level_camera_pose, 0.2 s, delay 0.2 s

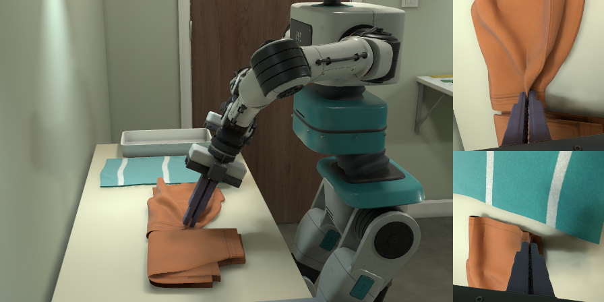R -47 547 1487, -38 89 -24, 90 42 12, 2. L -84 550 1210, -42 90 -5, 90 43 12, 4. Base. Camera 1344, 0 30 95, 100 0 0
R488637622462589476590542512002 L479637552458590495590543512004 B500500500

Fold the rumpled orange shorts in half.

R489636622462589475590542513022 L479637552458591495590543512022
